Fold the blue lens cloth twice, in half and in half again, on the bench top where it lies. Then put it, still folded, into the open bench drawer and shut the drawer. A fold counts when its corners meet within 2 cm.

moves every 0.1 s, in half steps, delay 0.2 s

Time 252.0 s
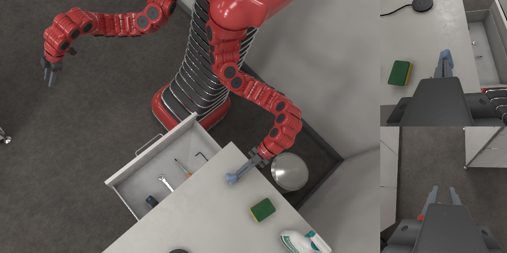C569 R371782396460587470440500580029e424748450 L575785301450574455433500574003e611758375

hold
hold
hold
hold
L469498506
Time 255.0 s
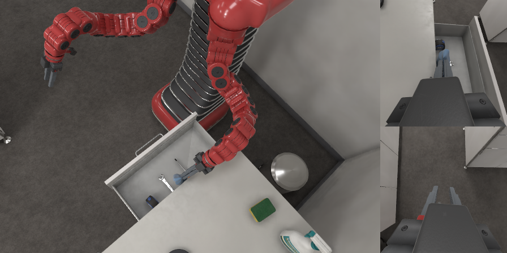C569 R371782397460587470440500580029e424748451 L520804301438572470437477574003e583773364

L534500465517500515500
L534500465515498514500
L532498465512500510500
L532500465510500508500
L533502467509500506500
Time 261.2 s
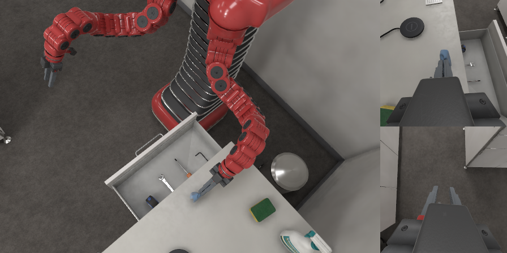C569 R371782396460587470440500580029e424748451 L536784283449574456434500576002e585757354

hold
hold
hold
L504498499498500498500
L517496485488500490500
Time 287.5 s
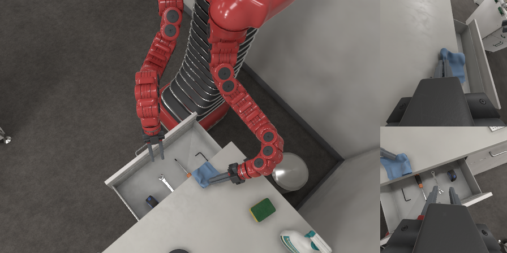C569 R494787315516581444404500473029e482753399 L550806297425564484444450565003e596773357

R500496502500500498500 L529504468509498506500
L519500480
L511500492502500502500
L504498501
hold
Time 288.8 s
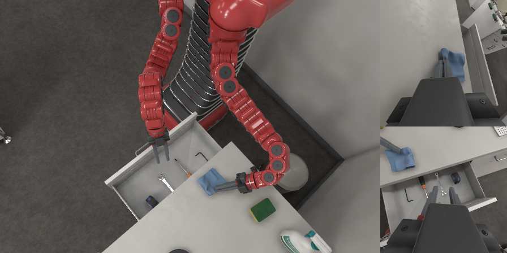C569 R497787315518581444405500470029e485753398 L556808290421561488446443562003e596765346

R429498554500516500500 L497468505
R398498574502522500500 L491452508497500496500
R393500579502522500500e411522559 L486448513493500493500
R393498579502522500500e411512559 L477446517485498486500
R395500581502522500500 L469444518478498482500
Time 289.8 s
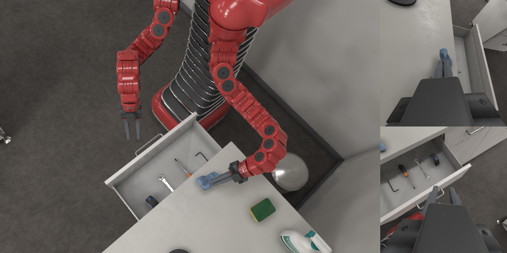C569 R464787340503581442400500495029e459760418 L548792295433570475437463568003e596764356

R385492591502524500500 L414468516488498492500
R394498583502522500500 L399480515e457492496
R393500579502522500500 L394488510498498500500
R395498579502522500500 L392494508498498500500
R400498576502522500500 L390496509
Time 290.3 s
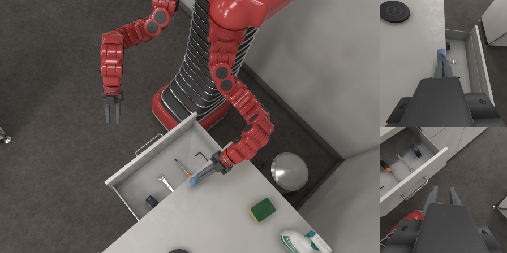C569 R441787357493582443401500512029e442756437 L531785298440573467433476570003e591761359

R429498554 L390498509498498500500
R463498529 L390496509498498500500
L390496509498498498500
L392496508500498498500
L392496508500498498500
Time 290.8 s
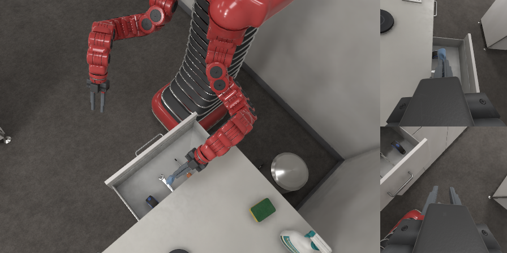C569 R425787369487583445403500523029e434755449 L508785300441573465431477569003e578760356

R500498502500502500500 L392498510
L392504510498498498500
L396514511498496498500
L415534512502496502500
L437554514505494507500
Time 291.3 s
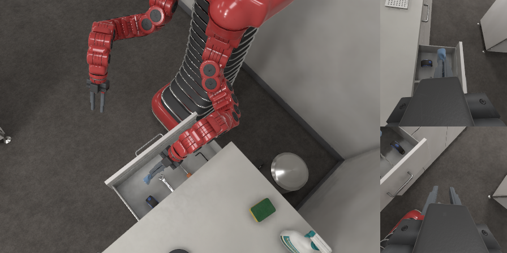C569 R425787368487583445403500524029e434755449 L484785301442574465430478568003e559760352

L461570511508494511500e483548519
L474576511508494513500
L479582510508496513500
L481582510508496513500
L481582510508496511500
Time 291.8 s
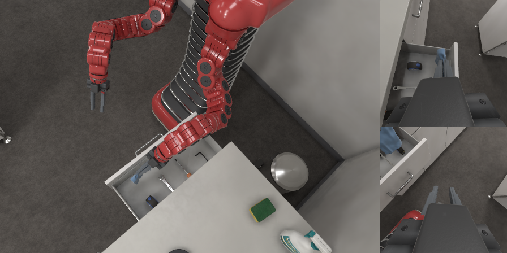C569 R425787368487583445403500524029e434755448 L472799304440572466429471565003e549767354

L484578511508496511500
L488572510508496509500
L491560508505496507500
L491552508503496506500
L493552507503496506500
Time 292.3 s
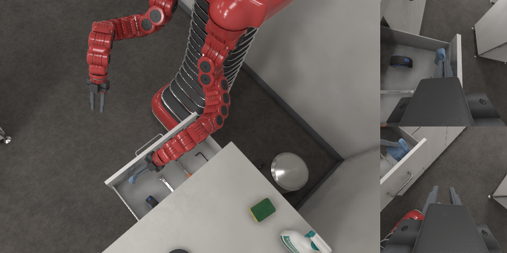C569 R425787368487583445403500524029e434755448 L468816305435570470430461561003e548780359

L495552505503496506500
L495550505503498506500
L497534505
hold
hold
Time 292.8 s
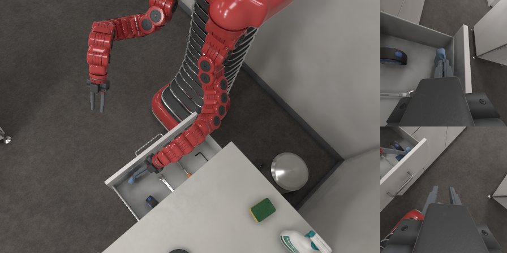C569 R425787368487583445403500524029e434755448 L466828307433568471431457558003e546787362

L500496502
hold
hold
hold
L500494500500500502500
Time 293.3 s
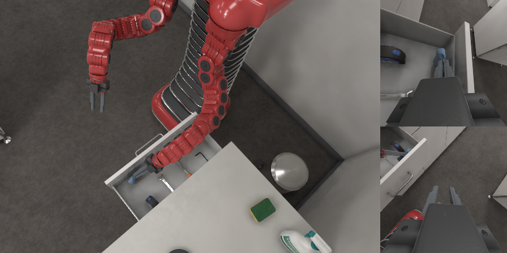C569 R425787368487583445403500524029e434755448 L466829307433568471431457558003e546789363

hold
hold
hold
hold
hold
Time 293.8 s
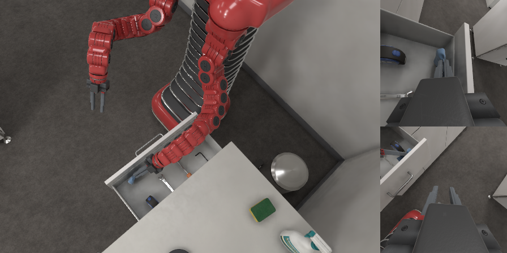C569 R425787368487583445403500524029e434755448 L466829307432568471431456558003e546789363

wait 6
L504506499500498500500
L510516498502496502500
L518522497
L524522496503494504500
L529518492503492504500
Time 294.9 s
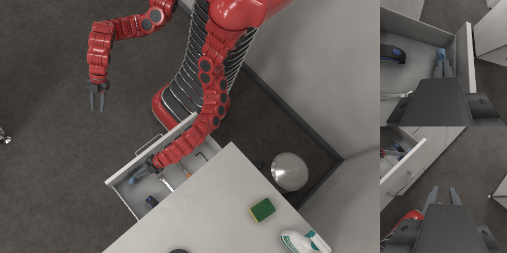C569 R425787368487583445403500524029e434755448 L466830306432567471431455557003e546789363

L533518492503490504500
L539516491503490504500
L541516490501490504500
L539516491501490504500
L537518491500488502500
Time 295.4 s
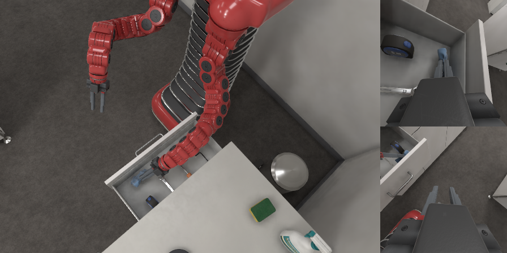C569 R425787368487583445403500524029e434755448 L473835304432566468429452552003e550792365

L537520491502488502500
L537520491502486502500
L537520491503486504500
L535520491501486504500
L535522491501486504500
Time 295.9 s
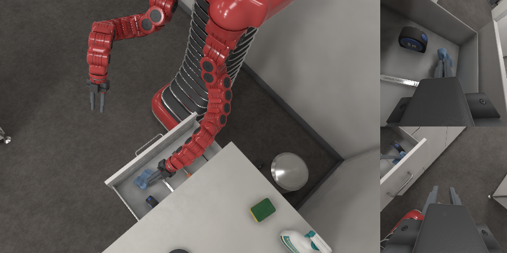C569 R425787368487583445403500524029e434755448 L482840301435566462425450544003e556795368

L533522492501486504500e516508511
L529522494500486502500
L526522497500488502500
L524522498500488502500
L522522496501486504500
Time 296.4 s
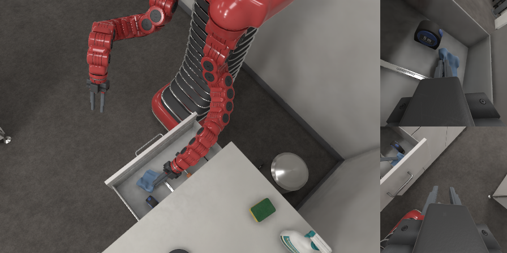C569 R425787368487583445403500524029e434755448 L488845299437565457423448536003e559797370

L521522494501486504500
L520522496501486504500
L516514497
hold
L504498499500498500500
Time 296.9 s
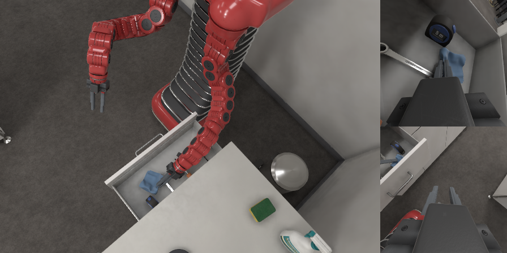C569 R425787368487583445403500524029e434755448 L492850298439563452421446528003e560800373

hold
hold
L496486503502494510500
L494472503506490519500
L493462503507486527500
L491460504508486531500
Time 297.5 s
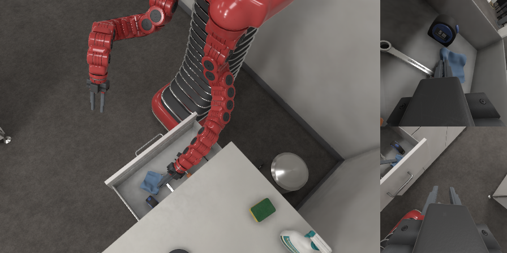C569 R425787368487583445403500524029e434755448 L493850298439562451422443526003e561801374

L491460506506486533500
L491462506506486533500
L495470505505490526500
hold
hold
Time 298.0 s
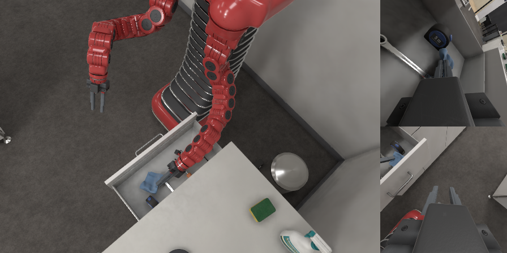C569 R425787368487583445403500524029e434755448 L491842299433552447433428515003e563803378

hold
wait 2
L500498502
L500500502
hold
hold
